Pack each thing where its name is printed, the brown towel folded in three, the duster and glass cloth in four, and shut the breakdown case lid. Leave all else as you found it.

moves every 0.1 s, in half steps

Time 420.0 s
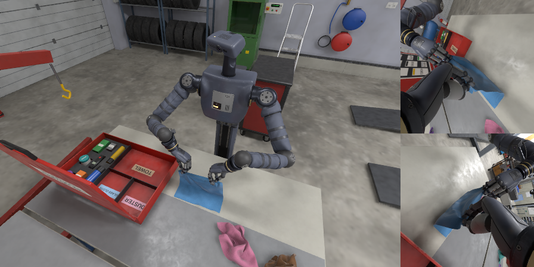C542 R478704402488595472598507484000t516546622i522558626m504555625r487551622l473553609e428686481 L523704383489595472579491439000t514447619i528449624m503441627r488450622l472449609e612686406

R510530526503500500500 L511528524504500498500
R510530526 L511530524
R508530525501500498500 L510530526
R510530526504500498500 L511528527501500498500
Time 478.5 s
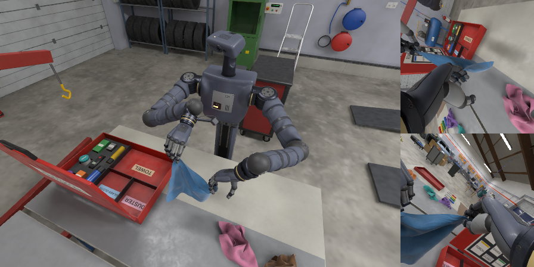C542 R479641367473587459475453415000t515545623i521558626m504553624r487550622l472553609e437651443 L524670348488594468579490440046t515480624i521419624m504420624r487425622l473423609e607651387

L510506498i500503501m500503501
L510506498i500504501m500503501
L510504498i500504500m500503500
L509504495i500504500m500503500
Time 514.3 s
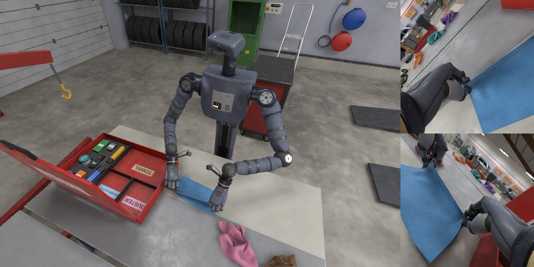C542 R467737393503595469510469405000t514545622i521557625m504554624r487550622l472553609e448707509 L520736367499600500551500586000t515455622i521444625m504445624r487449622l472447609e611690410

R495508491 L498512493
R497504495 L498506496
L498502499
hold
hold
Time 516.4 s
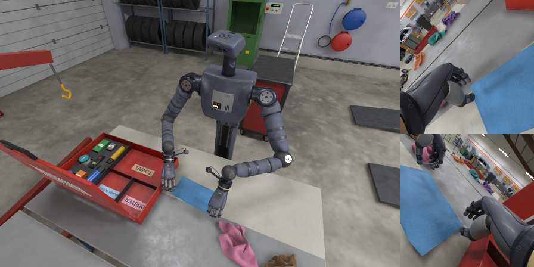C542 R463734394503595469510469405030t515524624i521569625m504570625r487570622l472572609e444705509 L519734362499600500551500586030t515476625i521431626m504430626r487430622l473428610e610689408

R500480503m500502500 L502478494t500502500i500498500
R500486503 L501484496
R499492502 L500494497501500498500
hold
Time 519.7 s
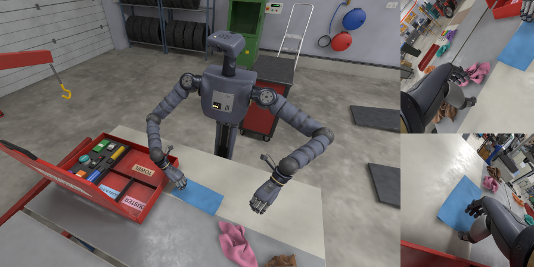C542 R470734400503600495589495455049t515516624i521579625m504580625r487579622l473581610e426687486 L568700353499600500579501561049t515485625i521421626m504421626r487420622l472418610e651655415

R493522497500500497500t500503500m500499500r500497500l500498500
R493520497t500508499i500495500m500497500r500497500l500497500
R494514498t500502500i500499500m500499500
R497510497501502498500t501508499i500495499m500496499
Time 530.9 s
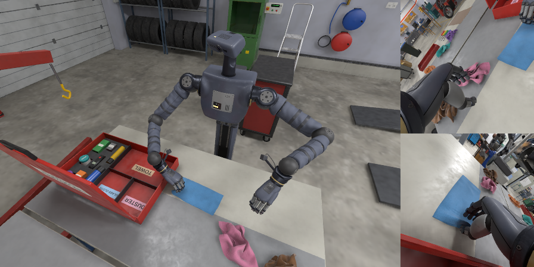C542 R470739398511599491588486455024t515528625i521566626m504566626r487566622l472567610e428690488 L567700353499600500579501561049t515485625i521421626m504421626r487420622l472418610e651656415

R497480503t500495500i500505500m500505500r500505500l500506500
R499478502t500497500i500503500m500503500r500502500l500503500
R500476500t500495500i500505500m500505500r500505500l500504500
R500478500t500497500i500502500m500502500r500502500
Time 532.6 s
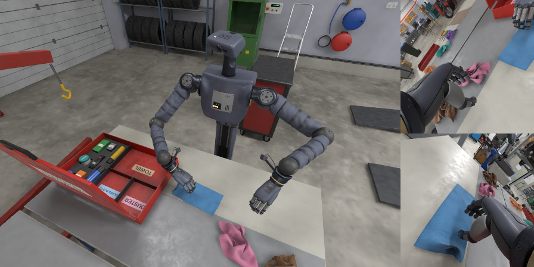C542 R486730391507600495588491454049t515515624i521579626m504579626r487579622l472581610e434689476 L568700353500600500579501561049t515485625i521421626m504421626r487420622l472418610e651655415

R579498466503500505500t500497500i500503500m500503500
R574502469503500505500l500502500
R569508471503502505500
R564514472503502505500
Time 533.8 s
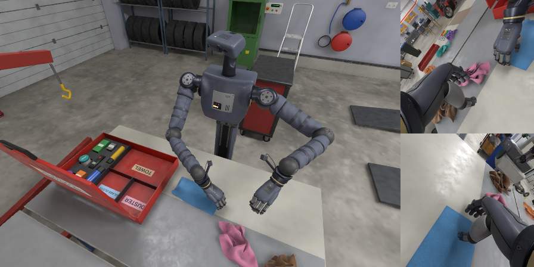C542 R523737375498600502588503453054t515512624i521582626m504582626r487582622l472584609e462689452 L568700353499600500579501561049t515485625i521421626m504421626r487420622l472418610e651656415

hold
hold
R500500500
hold
R500502500
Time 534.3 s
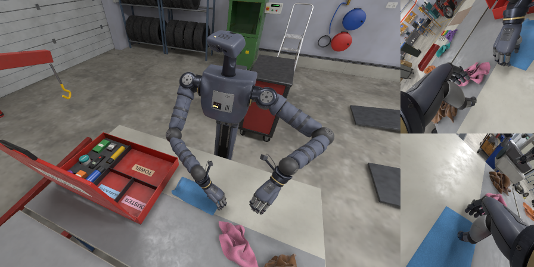C542 R523737375498600501588502453054t515512624i521582626m504582626r487582622l472584609e462689452 L568700353499600500579501561049t515485625i521421626m504421626r487420622l472418610e651656415

R500506500
R500508500502502501500
R500510500
R500510500
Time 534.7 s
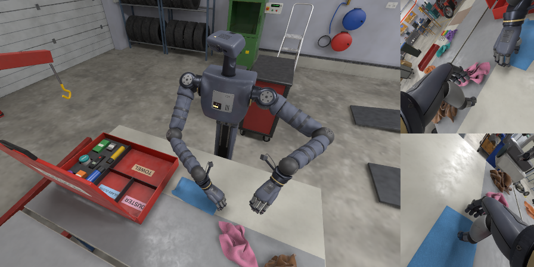C542 R523739375497600502588503452054t515512624i521582626m504582626r487582622l472584609e463689452 L568700353499600500579501561049t515485625i521421626m504421626r487420622l472418610e651655415

R500510500
R500508500
R500506500
R500504500
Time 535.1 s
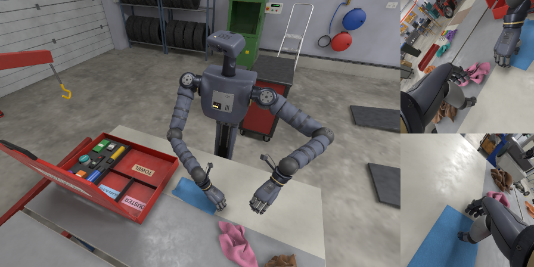C542 R523740375498600502588503452054t515512624i521582626m504582626r487582622l472584609e463690452 L568700353499600500579501561049t515485625i521421626m504421626r487420622l472418610e651655415

R500504500
R500504500
R500504500
R500504500
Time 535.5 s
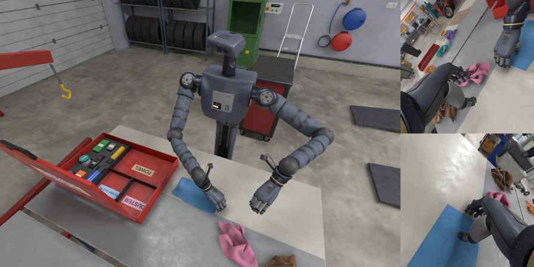C542 R523741375497600502588503452054t515512624i521582626m504582626r487582622l472584609e464690452 L568700353499600500579501561049t515485625i521421626m504421626r487420622l472418610e651655415

R500504500
R500504500
R499504502
R499506502m500501500
R499508502
R499510502
R500500500
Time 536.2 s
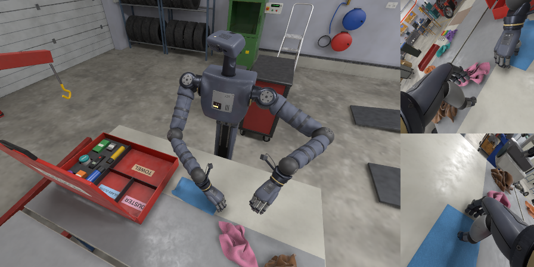C542 R523742375498600501588502452054t515512624i521581625m504581625r487582622l472584609e464690452 L568700353499600499579501561049t515485625i521421626m504421626r487420622l472418610e651655415

Ri500501500
hold
hold
hold
hold
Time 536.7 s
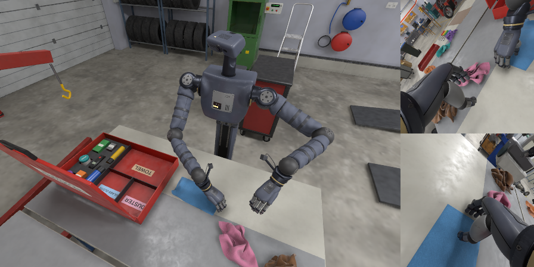C542 R523742375498600502588503452055t515512624i521582625m504582625r487582622l472584609e464690452 L568700353499600500579501561049t515485625i521421626m504421626r487420622l472418610e651656415

R499502502
R499504502
R499508502
hold
R499508502
R500510500
R499510502t500503500i500499500m500499500r500495500l500494500
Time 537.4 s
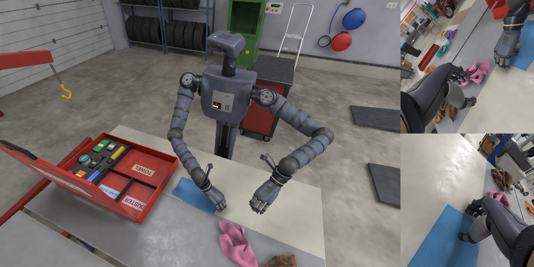C542 R523742375498600501588502452054t515512624i521581625m504581625r487582622l472584609e464690452 L567700353499600499579501561049t515485625i521421626m504421626r487420622l472418610e651655415

R496510502t500509499i500496500m500498500
R495510503t501514499i500493500m500497500
R492510504t501518497i500490499m500495499r500497500l500498500
Rt501516497i500488499m500494499r500496500l500497500
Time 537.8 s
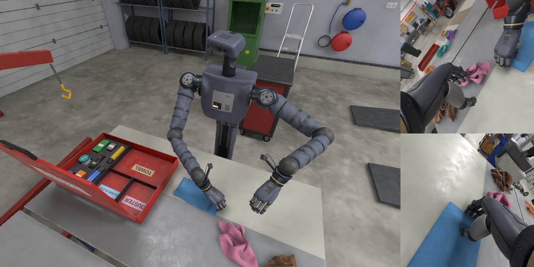C542 R523742375499600501588502452034t516528623i521577625m504577624r487576622l472578609e464690453 L568700353499600500579501561049t515485625i521421626m504421626r487420622l472418610e651656415

Rt499490501i500499500m500499500r500502500l500502500
hold
Rt499484502i500505501m500502501
R496510502t500491501i500505501
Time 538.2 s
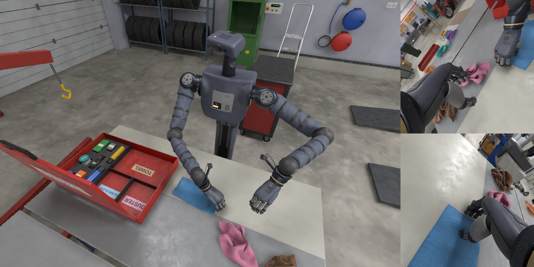C542 R522742375498600502588502452043t515518624i521575625m504577625r487578622l472580610e463690453 L568700354499600499579501561049t515485625i521421626m504421626r487420622l472418610e651655415

R496510502500500503500t500494501i500505501
Ri500505501m500501501
Ri500505501
Ri500506501
Rt500503499i500503500m500499500r500498500l500499500
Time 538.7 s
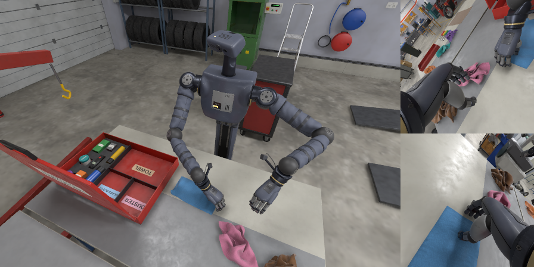C542 R522742375498600501588502452049t515513625i521576625m504578625r487578622l472580609e463690453 L567700354499600499579501561049t515485625i521421626m504421626r487420622l472418610e651655415

R496510502t501505499i500498500r500493500l500493500
R495510503t501511498i500495499m500497499
R492510504t501515498i500491499m500495499r500495500
R491510505502500504500t501514498i500490499m500495499r500497500l500498500
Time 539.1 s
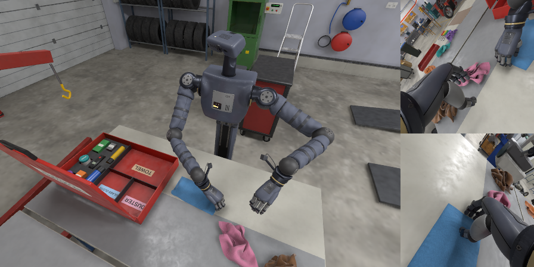C542 R522742375498600501588502452036t516523623i521574625m504575625r487572622l472573609e463691453 L568700353499600500579501561049t515485625i521421626m504421626r487420622l472418610e651656415

R489508504t501512498i500490499m500495500r500497500l500497500
R489508504t501511498i500490499m500494500r500495500l500495500
R490508502503500503500t500509498r500495500l500495500
R492508504t500506499i500493499m500495500r500495500l501495500
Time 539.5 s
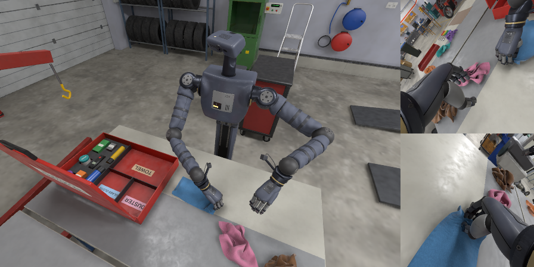C542 R521742376497600502588504452013t517537621i521562624m504568624r487566622l472568610e462691453 L568700353499600500579501561049t515485625i521421626m504421626r487420622l472418610e651656415

R492508504t499502500m500496500r500495500l501495500
R491508505502500504500t499499501i500498500r500496500l500496500
R491508505t499497502m500498501r500496500l500496500
R492508504
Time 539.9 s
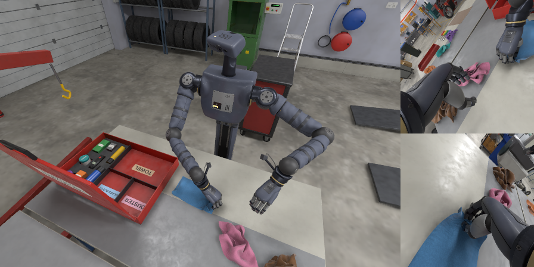C542 R520742377496600502588505452010t516537622i521560624m504564624r487561622l472562610e461690454 L568700353499600499579501561049t515485625i521421626m504421626r487420622l472418610e651655415

R492510504t500500501i500498500m500498500r500497500l500498500
R489510504t500498501i500499501l500498500
Rt500497501m500499501r500498500
Rt500496501r500498500l500498500
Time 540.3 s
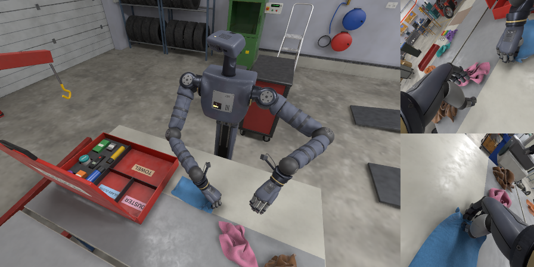C542 R519742377496600502588505452010t516536623i521559625m504563625r487558622l472560610e461691454 L568700353499600499579501561049t515485625i521421626m504421626r487420622l472418610e651655415

Rt499496501l500498500
Rm500499500r500498500
Rt500497501
Rt500497501i500500501
Rl500499500
hold
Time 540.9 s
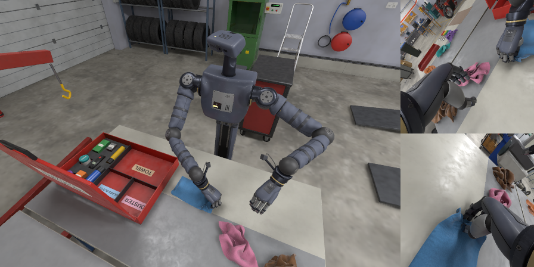C542 R519742377496600502588505452013t515532624i521559625m504562625r487556622l472558610e461691454 L568700353499600499579501561049t515485625i521421626m504421626r487420622l472418610e651655415

Rt500499500r500499500
Rl500499500
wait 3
R492510504i500501500r500503500l500503500
Ri500499500m500501500r500504500l500504500
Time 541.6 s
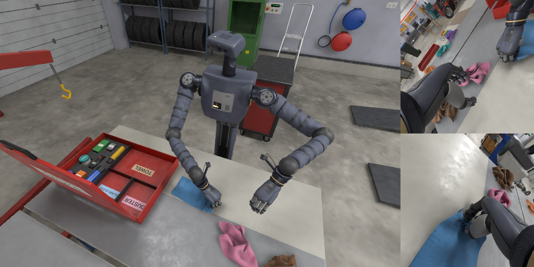C542 R519742377496600502588505452014t515532624i521559625m504562625r487555622l472557610e461691454 L568700353499600499579501561049t515485625i521421626m504421626r487420622l472418610e651656415

R491508505t500508499i500495499m500499500r500500499l500500499
R489508504t501515496i500491497m500497499r500498500l500498500
Rt502518494i499490496m500495498
R493506502t502515495i499492497m500495499r500498500l500498500
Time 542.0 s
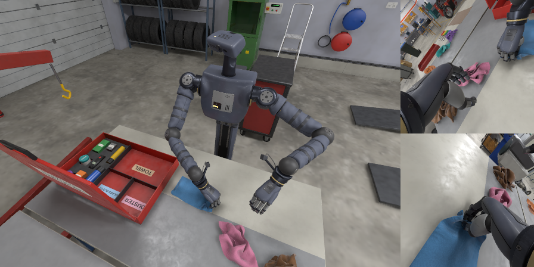C542 R518742378496600503588505452002t516540622i521555624m504560624r487556622l472558609e460691454 L568700353499600500579501561049t515485625i521421626m504421626r487420622l472418610e651656415

R495504503
R493506502
R493506502t502512495i500491497m500496499r500498500l501498500
R493506502t502513495i500490497
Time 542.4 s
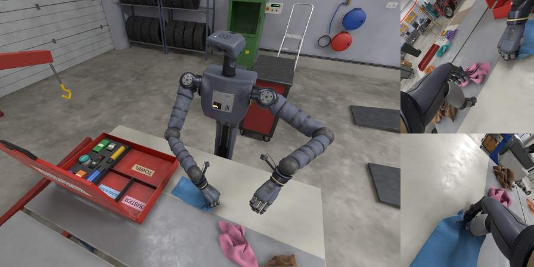C542 R517742378495600503588505452001t516541622i521555624m504559625r487554622l472556609e459691455 L568700353499600500579501561049t515485625i521421626m504421626r487420622l472418610e651655415

Rm500495498
Rr500499500l500499500
Ri499490497r500498500
Rl500499500
Rt501514494
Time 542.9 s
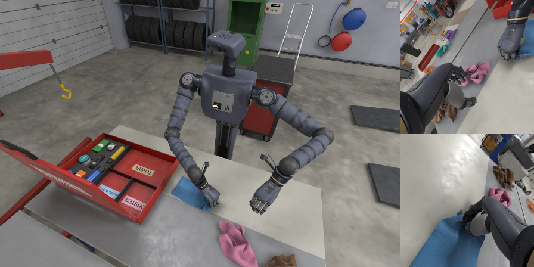C542 R517742378496600503588505452001t516540623i521554625m504558624r487551622l473554609e459691455 L568700353499600499579501561049t515485625i521421626m504421626r487420622l472418610e651655415

Rt501515494i499490496m500495499l500499500
hold
hold
Rt502516494i500489496r500499500l500499500
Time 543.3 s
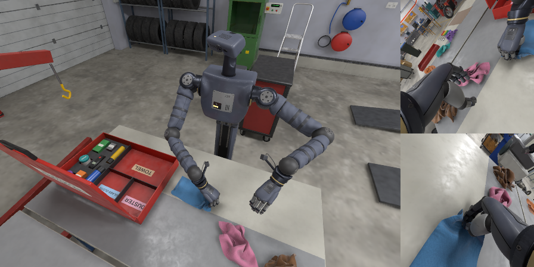C542 R517742378496600503588505452000t515540623i520554625m504557625r487551622l473553609e459691455 L568700353499600499579501561049t515485625i521421626m504421626r487420622l472418610e651655415

hold
R494504501
R496500502m501495498
R496496502r500499500l500499500
R496490502
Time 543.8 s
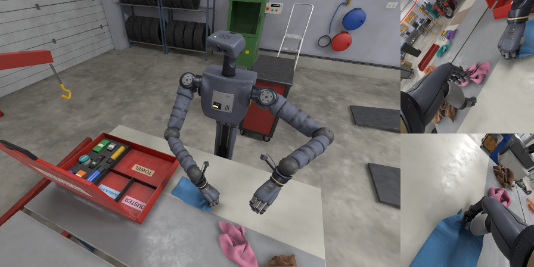C542 R517742378495600503588506452000t516540623i521554625m504556625r487550622l472552609e459691455 L568700353499600500579501561049t515485625i521421626m504421626r487420622l472418610e651656415

R497486500t501516494
R497482500
R496480502
R496480502i499488495
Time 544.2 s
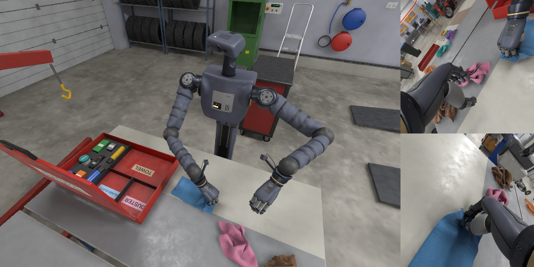C542 R516738378495600503588506452000t516541623i521554626m504556625r487549622l472551609e457690455 L568700353499600500579501561049t515485625i521421626m504421626r487420622l472418610e651655415

R497480503m500495498
R497480503
R497484503
R499490502
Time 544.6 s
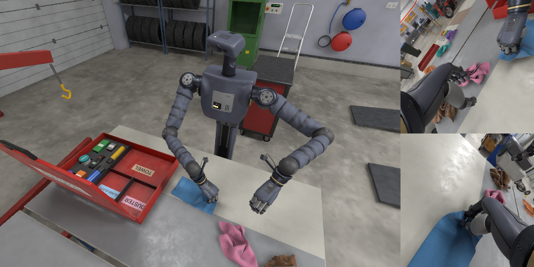C542 R515734379495600503588506452000t516541623i522554626m504556625r487549622l472551609e456689455 L568700353499600500579501561049t515485625i521421626m504421626r487420622l472418610e651655415

hold
hold
hold
R500502500
R503506500
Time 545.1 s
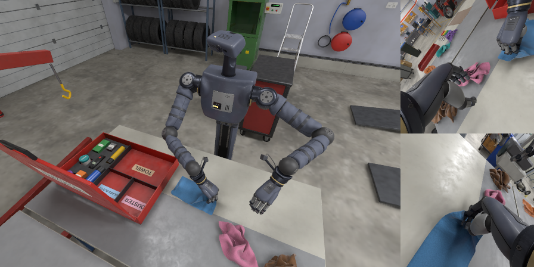C542 R515734379495600503588506452000t516541623i522554626m504556625r487549622l472551609e456689455 L568700353499600500579501561049t515485625i521421626m504421626r487420622l472418610e651655415

R507512498
R510516498
R510516498
R510516498
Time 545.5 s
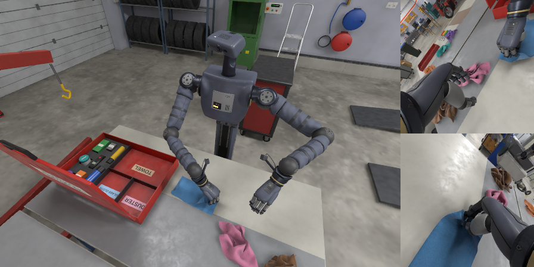C542 R517737378495600503588506452000t516541623i522554626m504556625r487549622l472551609e458690454 L568700353499600500579501561049t515485625i521421626m504421626r487420622l472418610e651655415

R508514496
R508512496
R508508496t501511496i499492497m500497499r500502500l500502500
R510502498t500501500i499500499m500501500r500507500l500506500
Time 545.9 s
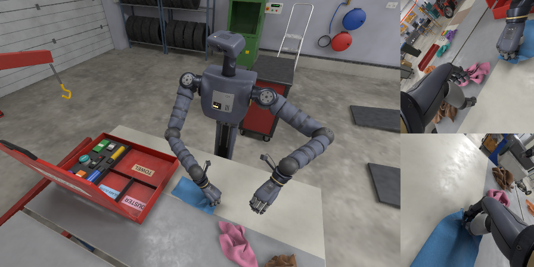C542 R519739378495600503588506452000t516541623i522554626m504556625r487550622l472552609e460690454 L568700353499600500579501561049t515485625i521421626m504421626r487420622l472418610e651655415

R508498496t499491501i499508500m500506500r500513501l500510500
R505496497t499493501i499505500m500504500r500508500l500507500
R507498498t499486501i500511500m500509500r500511500l500508500
R508498496t500495500i500504500m500503500r500504499l500506500
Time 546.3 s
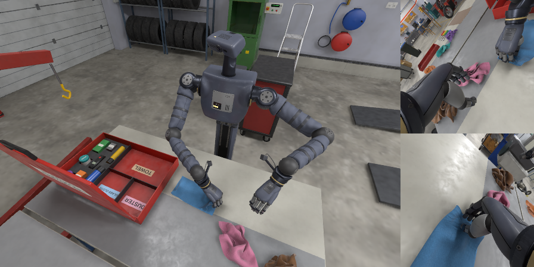C542 R521739377495600503588506452019t515530625i521563625m504563625r487564622l472563609e461690453 L568700353499600500579501561049t515485625i521421626m504421626r487420622l472418610e651655415

R508496496t500491500i500509500m500509500r500509500l500509500
R507494498t500498500i500503500m500503500r500503500l500506500
R506490499t500494500i500507500m500507500r500507500l500508500
R504486498t500497500i500503500m500503500r500503500l500504500
